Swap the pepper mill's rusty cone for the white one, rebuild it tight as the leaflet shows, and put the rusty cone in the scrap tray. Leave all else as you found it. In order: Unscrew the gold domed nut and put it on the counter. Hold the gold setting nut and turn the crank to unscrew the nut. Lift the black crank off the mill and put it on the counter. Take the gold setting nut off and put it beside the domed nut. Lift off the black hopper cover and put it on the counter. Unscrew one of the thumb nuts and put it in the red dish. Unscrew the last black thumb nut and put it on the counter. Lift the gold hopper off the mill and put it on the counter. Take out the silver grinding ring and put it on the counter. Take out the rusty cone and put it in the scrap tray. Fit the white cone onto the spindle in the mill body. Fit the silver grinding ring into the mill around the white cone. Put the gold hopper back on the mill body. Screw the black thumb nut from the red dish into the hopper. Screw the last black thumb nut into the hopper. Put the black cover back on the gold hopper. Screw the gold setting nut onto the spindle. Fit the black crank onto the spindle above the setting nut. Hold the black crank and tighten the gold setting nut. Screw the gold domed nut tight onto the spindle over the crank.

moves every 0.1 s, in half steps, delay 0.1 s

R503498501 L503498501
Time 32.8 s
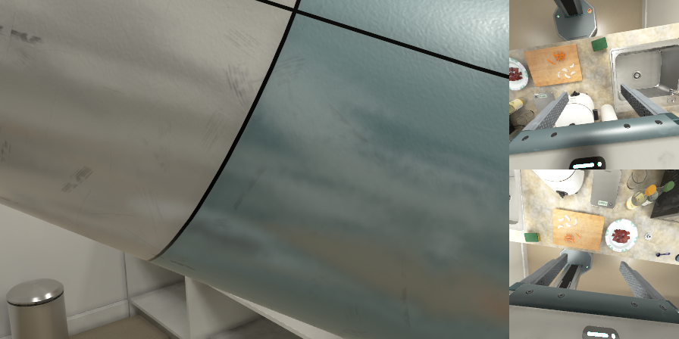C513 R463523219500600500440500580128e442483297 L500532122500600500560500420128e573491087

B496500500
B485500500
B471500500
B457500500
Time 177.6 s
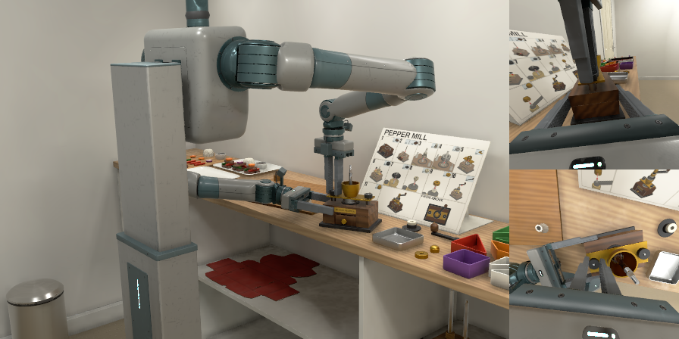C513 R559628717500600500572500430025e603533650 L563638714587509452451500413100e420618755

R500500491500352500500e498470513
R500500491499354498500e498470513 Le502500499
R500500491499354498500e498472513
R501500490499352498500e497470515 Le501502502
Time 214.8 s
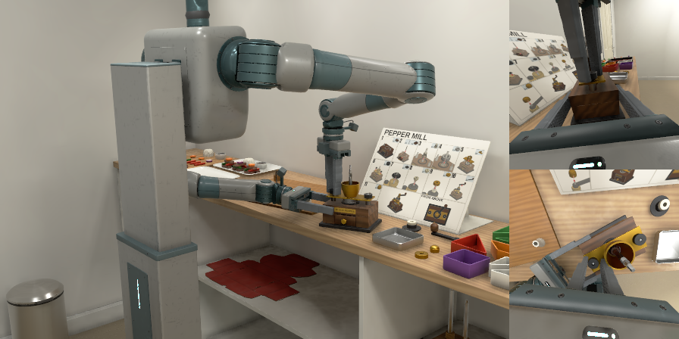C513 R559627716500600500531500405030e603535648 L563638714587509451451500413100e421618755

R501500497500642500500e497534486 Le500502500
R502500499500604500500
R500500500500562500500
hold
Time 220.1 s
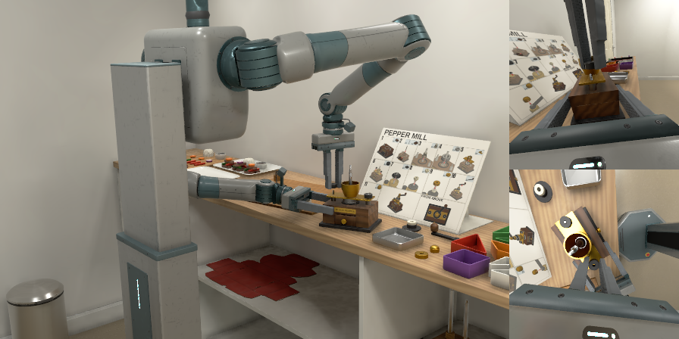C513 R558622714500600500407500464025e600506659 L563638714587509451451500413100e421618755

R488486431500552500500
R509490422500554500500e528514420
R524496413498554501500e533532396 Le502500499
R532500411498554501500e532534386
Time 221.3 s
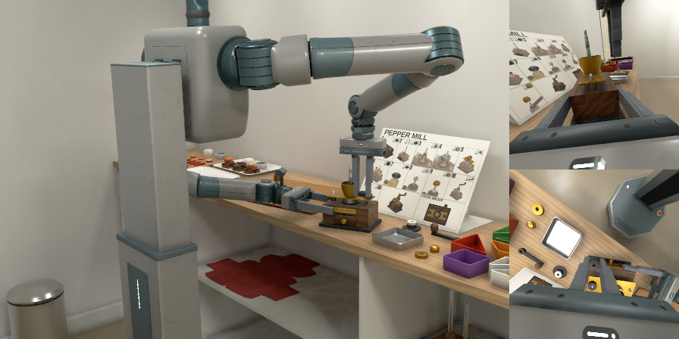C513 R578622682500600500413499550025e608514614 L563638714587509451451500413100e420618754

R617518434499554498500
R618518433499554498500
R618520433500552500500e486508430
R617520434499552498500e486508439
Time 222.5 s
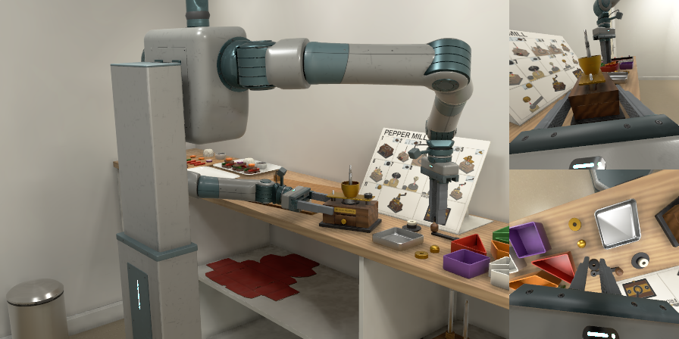C513 R624635655499600500483500599025e603521588 L563638714587509452451500413100e420618755

R528550480502538499500
R516550488
R506548494
R500544500e500538512
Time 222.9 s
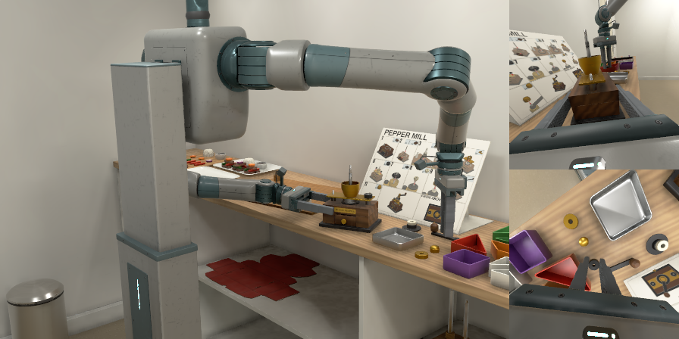C513 R629643652499600500504500600025e603526588 L563638714587509452451500413100e420618755

R498534501499500498500e499534510
R498524501 Le502502496
R497516499
R497512499
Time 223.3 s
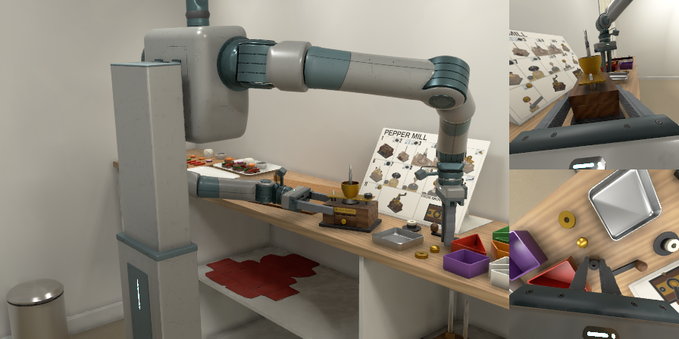C513 R630650652500600500507500600025e603531590 L563638714587509452451500413100e420618754

hold
R498502501
hold
hold
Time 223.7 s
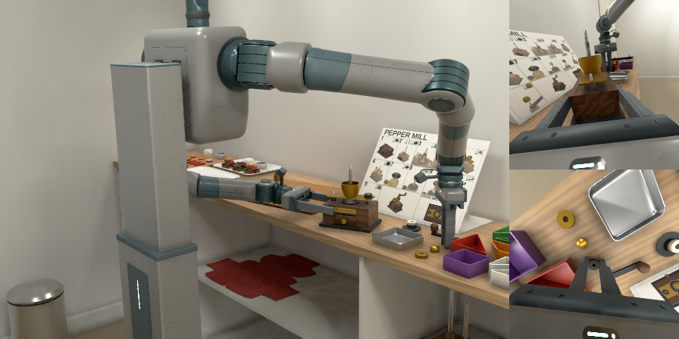C513 R630652652500600500506500600025e603532590 L563638714587509452451500413100e420618755

hold
hold
hold
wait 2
R497496502500500500514
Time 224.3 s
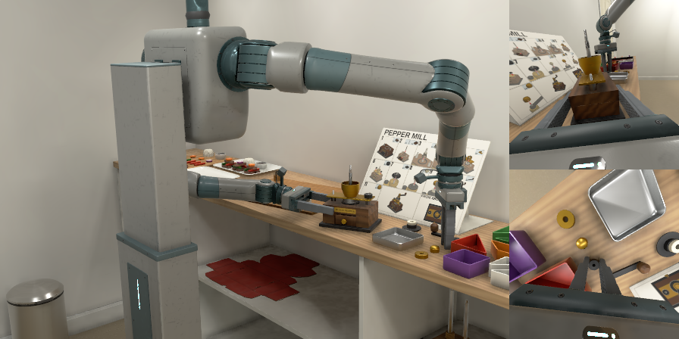C513 R630652652500600500506500600025e603532590 L563638714587509452451500413100e420618755

R497496502500500500512
hold
hold
R497488499
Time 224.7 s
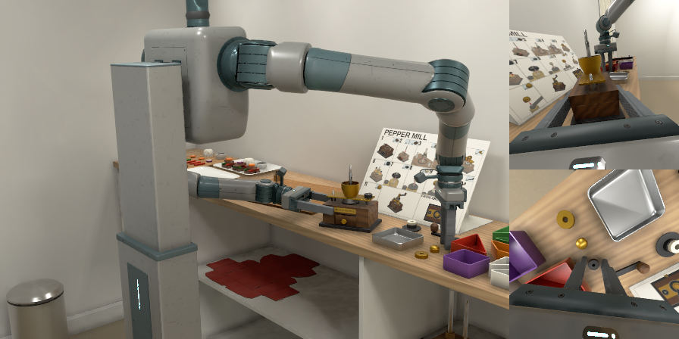C513 R630652652500600500506500600037e603532590 L563638714587509452451500413100e420618755

R498472501
R498454501
R498444501
R498440501
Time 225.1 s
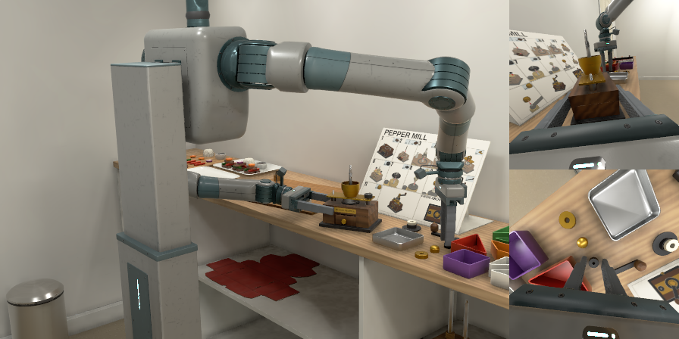C513 R630648652500600500506500600037e603531589 L563638714587509452451500413100e420618755

R496442500e498470485
R496450500
R496468500
hold
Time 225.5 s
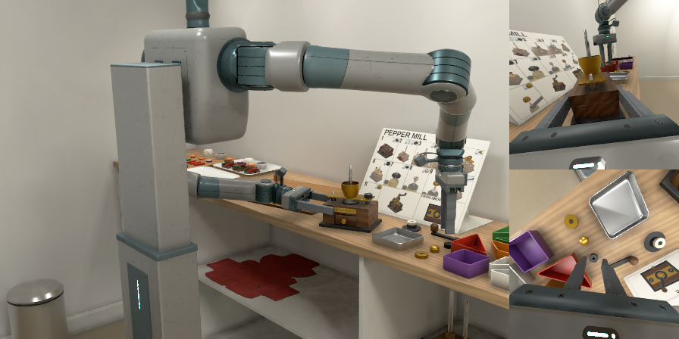C513 R630640652500600500506500600037e603526585 L563638714587509452451500413100e420618755

hold
hold
hold
R486482512500516500500
R474466524500532500500
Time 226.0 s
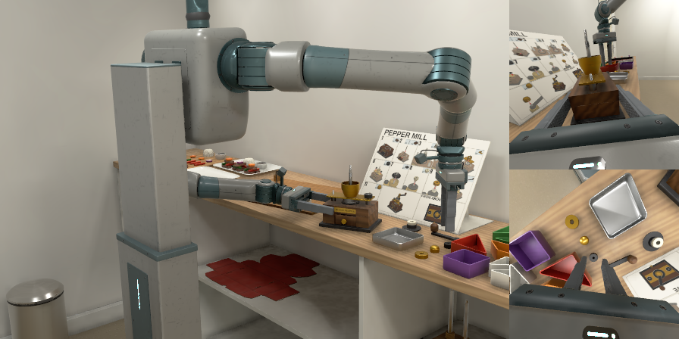C513 R630638652500600500506500600037e602525585 L563638714587509451451500413100e420618755

R465452536500546500500
R462448538500550500500
R459444541500552500500
R459444541500552500500e506476519
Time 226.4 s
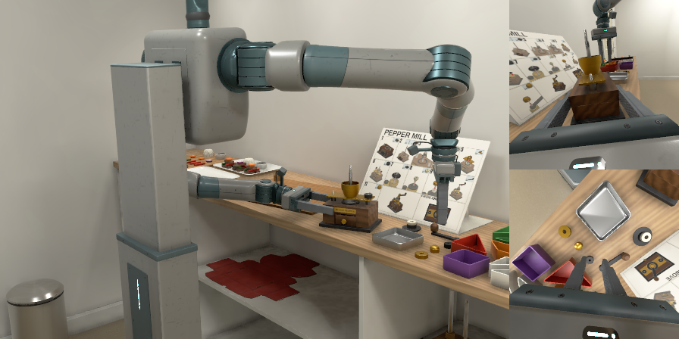C513 R626633656500600500526500597037e603523586 L563638714587509452451500413100e420618755

R460444543500552500500
R461444545500552500500
R460446543500552500500
R459446541498552501500
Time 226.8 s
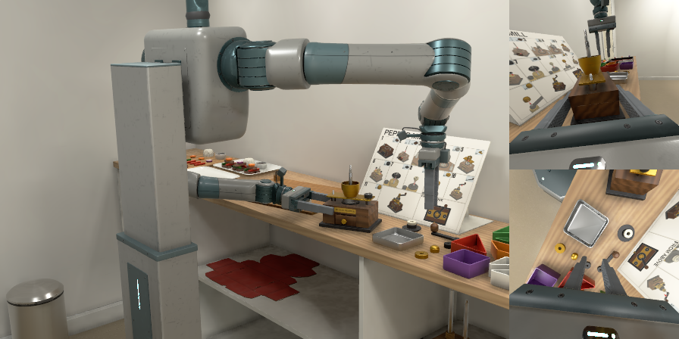C513 R620624663500600500552499585037e604520588 L563638714587509452451500413100e420618755

R459446541500552500500
R457448542501552502503
R453462547501552502500e509482536
R451478551501552502494 Le502500499
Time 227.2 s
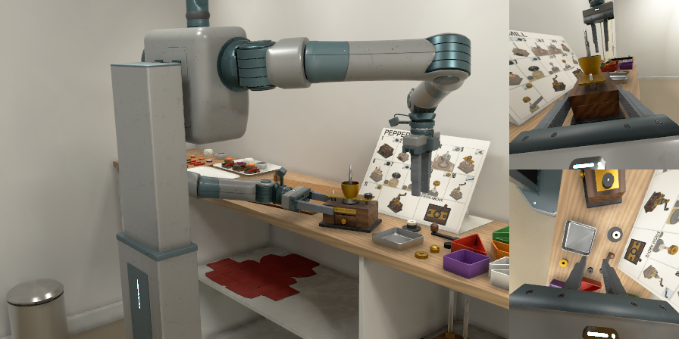C513 R614616670500600500574499567040e604517591 L563638714587509451451500413100e420618755

R449492556498552501500
R447498560498552501500
R446498563500552500500
R447500560500554500500
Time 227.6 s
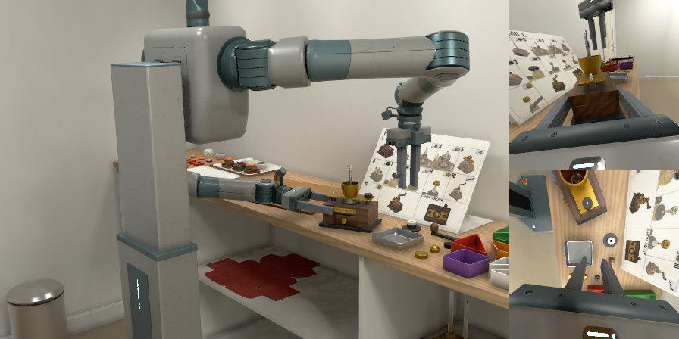C513 R607614678500600500590500544034e606516599 L563638714587509452451500413100e420618755

R447500560500554500500e509504569
R448502562500552500500e506502572 Le501500497
R448502562500552500500e505502570
R447502560500552500500e504506571
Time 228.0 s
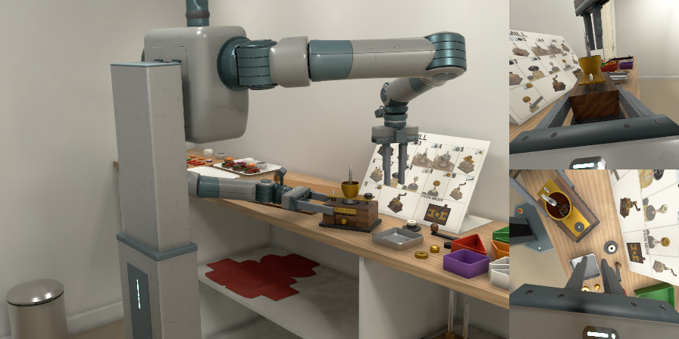C513 R599614688500600500599500516034e608516609 L563638714587509452451500413100e420618754

R446498558500552500500e502506568
R446498556500552500500e501508566
R454500544502552499500e500508553
R462504531502552499500e498510538 Le503500501
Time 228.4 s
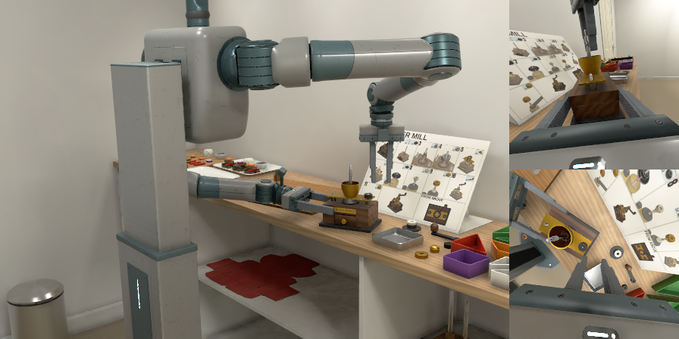C513 R591614697500600500599500488034e608517620 L563638714587509451451500413100e420618754

R471506518501552502500e499512526
R475508512501558502500e499512519
R483504507501582502500
R489502504500610500500
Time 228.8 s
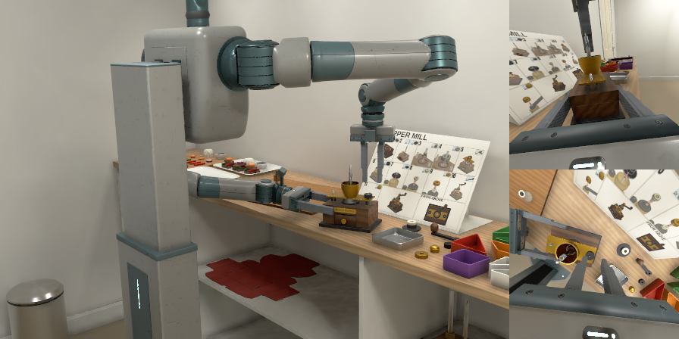C513 R586615702500600500592500460034e608519625 L563638714587509451451500413100e421618755

R495500503500632500500
R498498501500642500500e500512500
R500498500500646500500e500510500
R500498500500648500500e501510497 Le502500495
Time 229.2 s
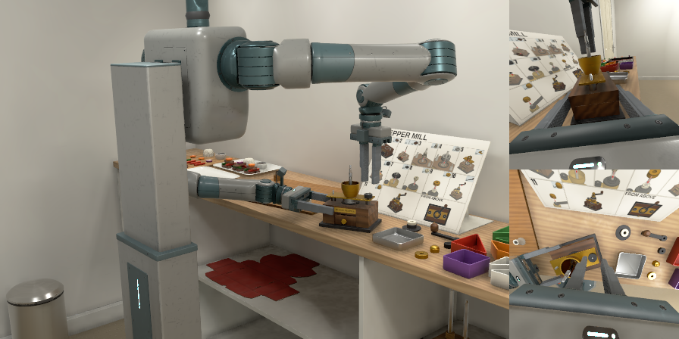C513 R585616702500600500550500413034e608521625 L563638714587509452451500413100e421618755

R497498499500648500500e500514496
R497500499500640500500e500516496
R496510500500604500500
R494518501
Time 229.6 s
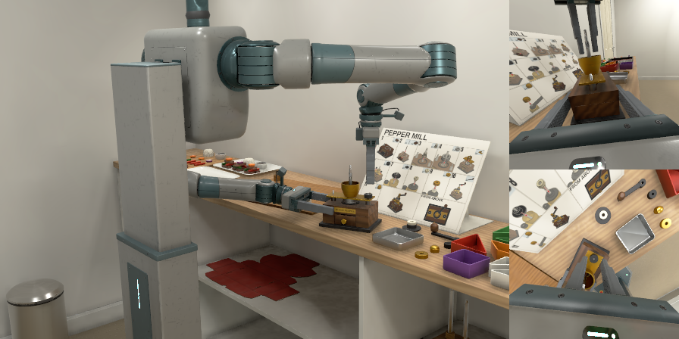C513 R585616702500600500473500404034e608523625 L563638714587509451451500413100e421618755

R493526504
R493528504
R495522503
hold
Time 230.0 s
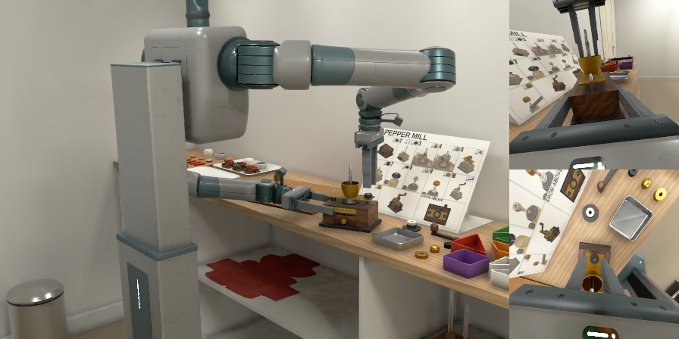C513 R585619703500600500449500414034e608526625 L563638714587509451451500413100e421618755

R497504499
hold
hold
R496508498500514500500
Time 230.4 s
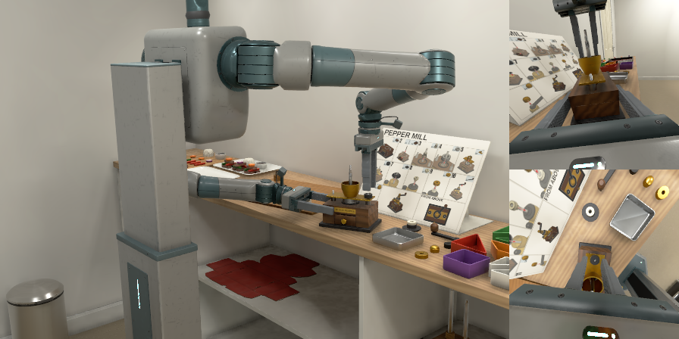C513 R584621703500600500449500414034e608527626 L563638714587509451451500413100e421618755

R496516498500530500503
R495524496500542500500
R495526498500544500495
R495524498500532500500
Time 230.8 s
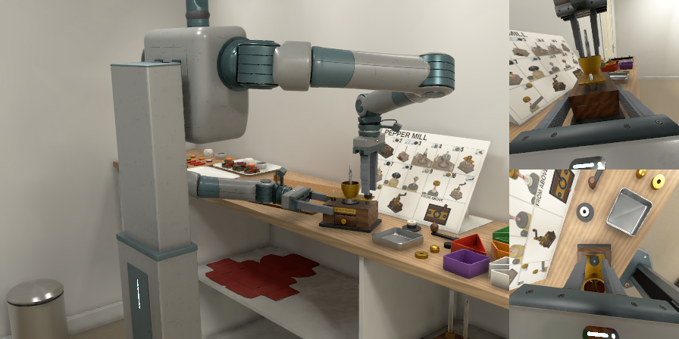C513 R584623702500600500439500421037e608529625 L563638714587509452451500413100e421618755

R495518498e498510505
R497512499
R497510499
hold
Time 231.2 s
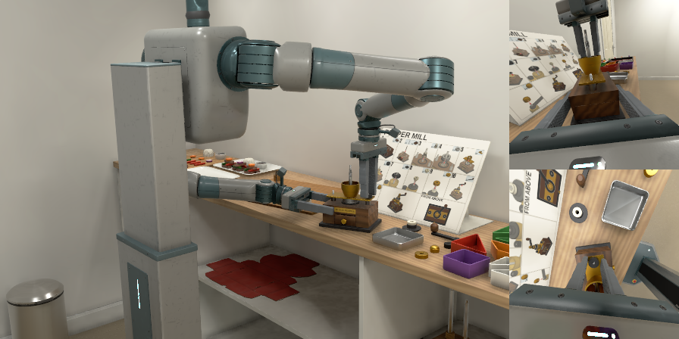C513 R584627702499600500429499430032e607531626 L563638714587509451451500413100e420618755

hold
hold
R497500499499500498478
hold
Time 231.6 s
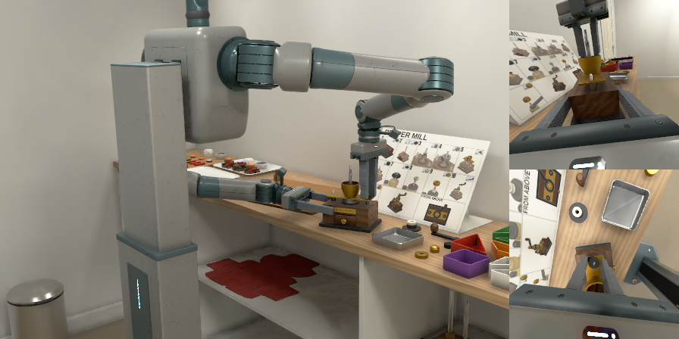C513 R584627702499600500429500430032e607531626 L563638714587509451451500413100e421618755

hold
R497500499500500500500
hold
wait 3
R499500498500480500500
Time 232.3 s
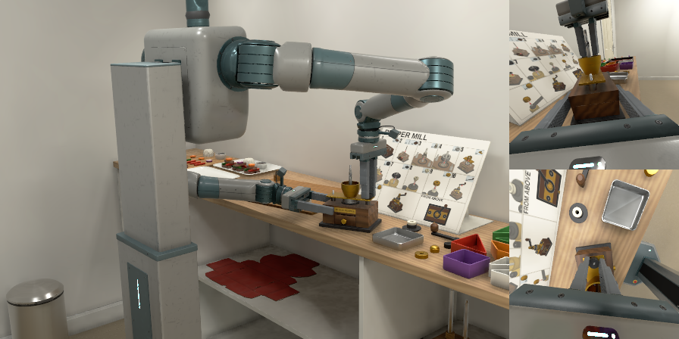C513 R584628702500600500428500430023e607531626 L563638714587509452451500413100e420618755

R499500498500462500500
R499500498500444500500
R497500499500438500500
R497500499500436500500e501488506
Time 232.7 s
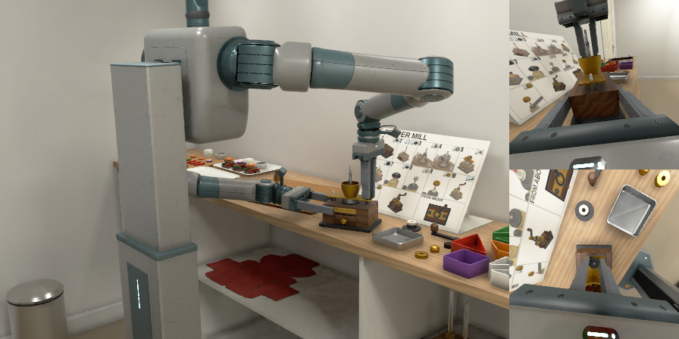C513 R584627702500600500443500418023e607531626 L563638714587509452451500413100e421618755

R497500499500432500500e501486506
R497500499500410500500e500484509
R497500499500386500500e500484509 Le501502497
R497500499500368500500e501480511
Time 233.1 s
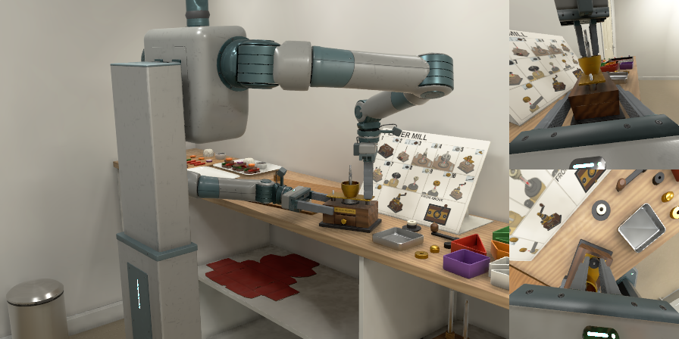C513 R584627703500600500473500404023e607529627 L563638714587509451451500413100e421618755

R497500499500360500500e501480511
R497500499500356500500e500484512
R497500499500354500500e500482512 Le502500495
R497500499500354500500e500482512
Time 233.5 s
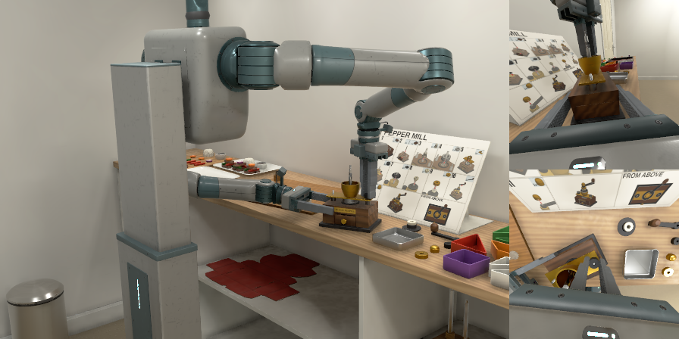C513 R584627703500600500553500415023e608526628 L563638714587509451451500413100e421618755

R497500499500354500500e500482512
R499500498500354500500e500482512 Le502502499
R499500498500354500500e500482512
R499500498500354500500e500482512
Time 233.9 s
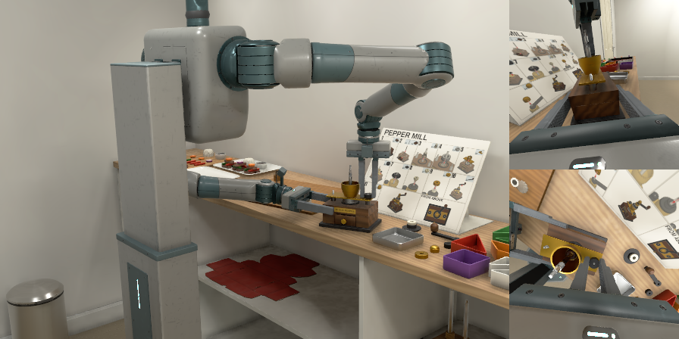C513 R584627703500600500598500478023e608523630 L563638714587509451451500413100e421618754

R499500498500354500500e499484510
R499500498500354500500e500484512
R499500498500354500500e498484513
R499500498501354497500e498484513
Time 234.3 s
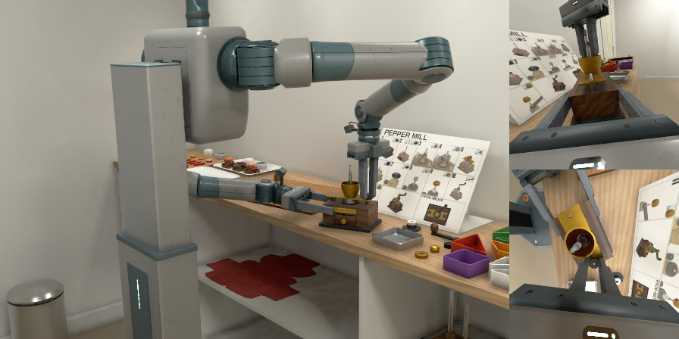C513 R583627703499600500589500546023e608520632 L563638714587509451451500413100e421618755

R499500498501354497500e498484513
R499500498502354499500e498484513
R499500498500354500500e498484513
R499500498500354500500e499486510
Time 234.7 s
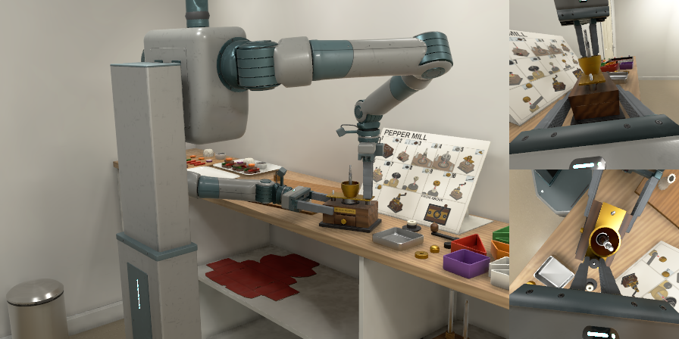C513 R583627703500600500521500598023e607517633 L563638714587509451451500413100e421618755

R499500498500354500500e499486510 Le502500499
R499500498500354500500e499484510
R499500498500354500500e500502500 Le501502502
R499500498500354500500e502514492
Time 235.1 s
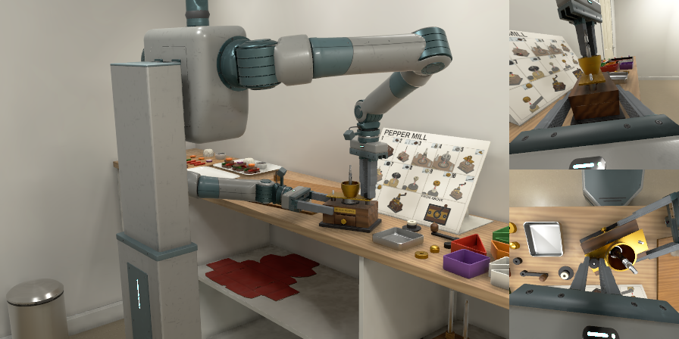C513 R583627702500600500453500588023e607514635 L563638714587509451451500413100e421618754

R500500500500354500500e501514493 Le502504503
R500500500500354500500e500502500
R499500498500360500500e498496505
R499500498500396500500e498494505
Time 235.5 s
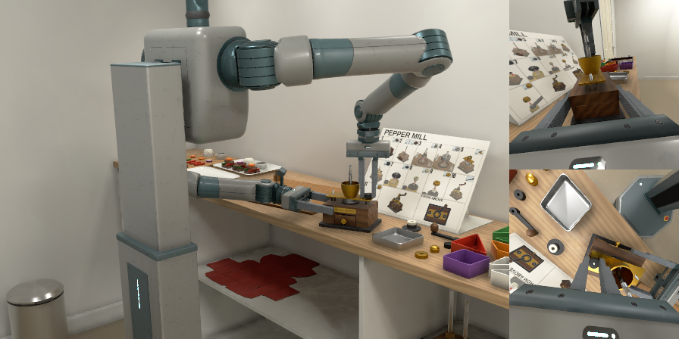C513 R584627702500600500402500520023e607515634 L563638714587509451451500413100e421618755

Re499498503
Le501496490
hold
hold
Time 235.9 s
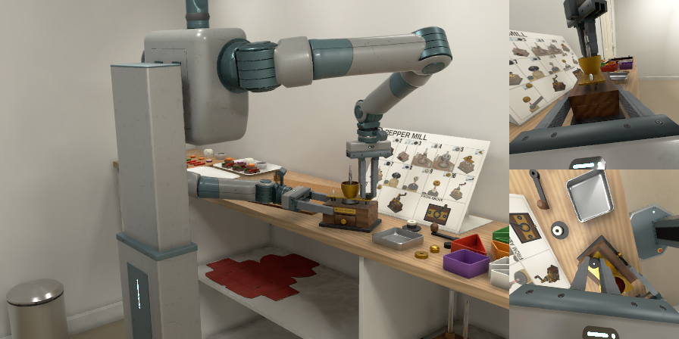C513 R584627702500600500401500484023e607514635 L563638714587509451451500413100e421618756

hold
R499500498500500500500
hold
hold
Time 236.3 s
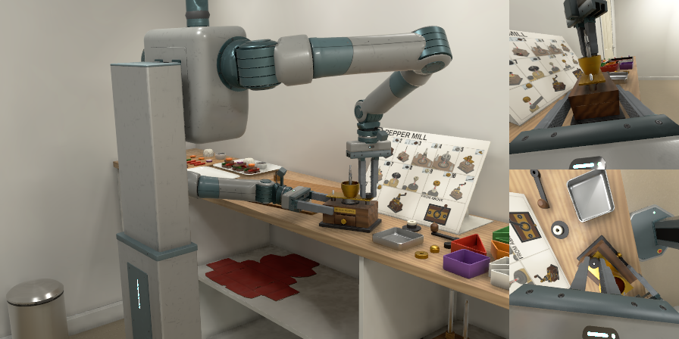C513 R584627702500600500401500484023e607514635 L563638714587509451451500413100e421618755

hold
R501500497500502500515
R501500497500502500507
hold
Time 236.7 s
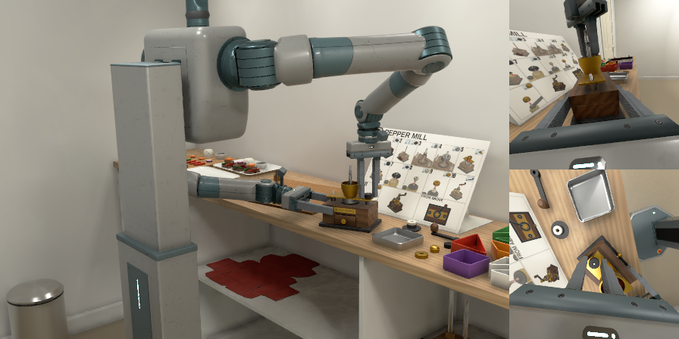C513 R584627702500600500401500484032e607514635 L563638714587509451451500413100e421618755

R498498501
R498498501500508500500
R498498501500544500500
R497498499500588500500
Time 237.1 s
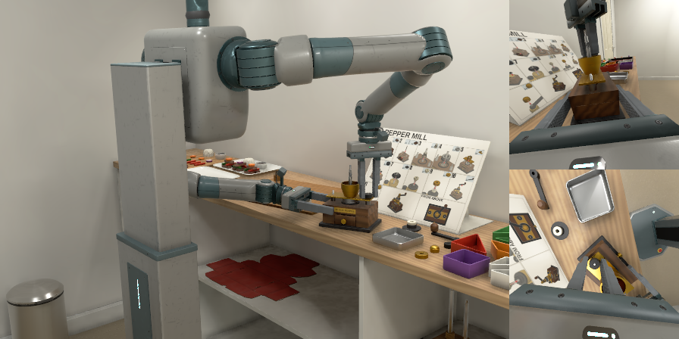C513 R584628702500600500401500486030e607514635 L563638714587509451451500413100e421618755

R497498499500622500500
R499498498500640500500e502518492
R499498498500646500500e501516493 Le502502499
R497500499500650500500e502516495
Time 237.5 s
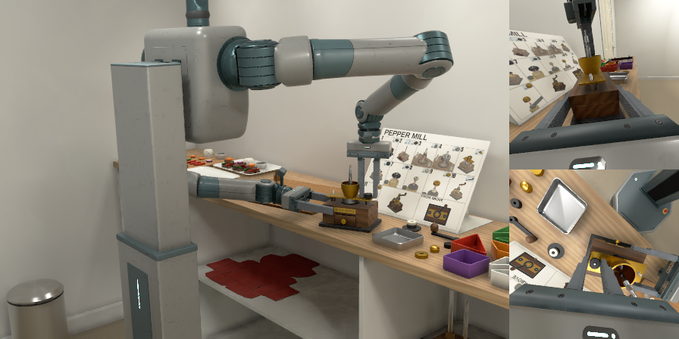C513 R584627702500600500412500547030e607516633 L563638714587509451451500413100e420618755

R497500499500650500500e502518495
R497498499499650498500
R498498501499650498500
R497498499500650500500
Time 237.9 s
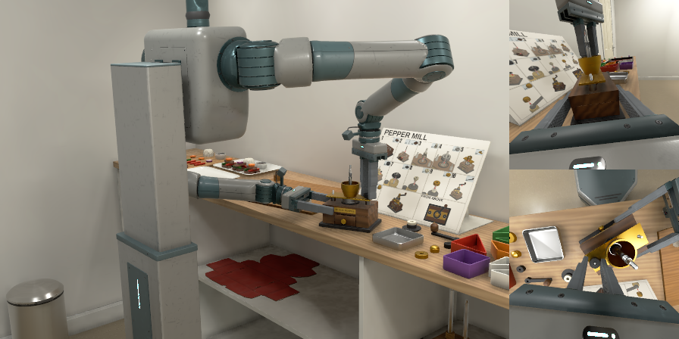C513 R584628702500600500464500593030e608519632 L563638714587509451451500413100e420618755

R499498498500648500500e501520493
R499498498500648500500e501514493
R498498501500648500500
R498498501500650500500
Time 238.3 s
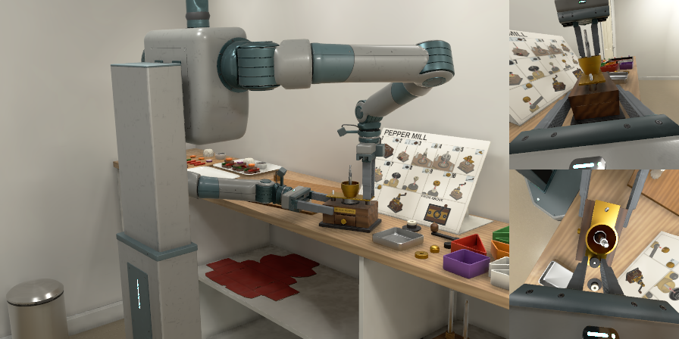C513 R584628702500600500551500586030e608522630 L563638714587509451451500413100e420618755

R498498501500650500500
R497498499500650500500e499522494
R499498498500650500500e499518494 Le502498496
R497500499500650500500e499518494
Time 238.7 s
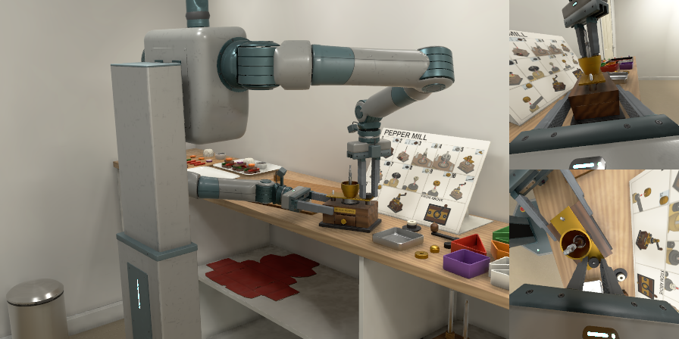C513 R584627702500600500598500522030e608525629 L563638714587509451451500413100e420618755

R500500500500650500500e499522494 Le503500501
R497498499500650500500e499522494
R497498499500650500500e499524494
R497498499500648500500e499524494
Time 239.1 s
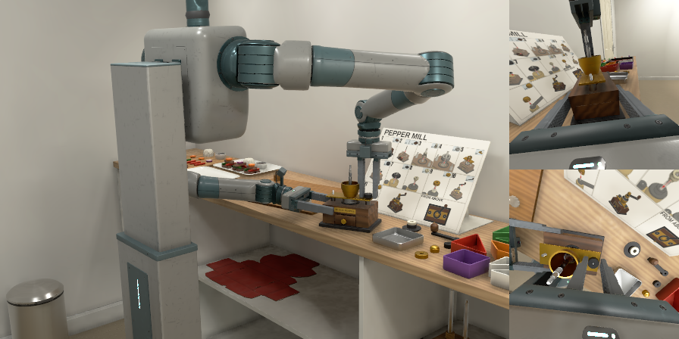C513 R584628702500600500583500444030e608528627 L563638714587509452451500413100e420618754

R498498501500648500500e498524492
R497498499500648500500e498524492
R498498501500650500500e498524492
R497498499500650500500e498524492
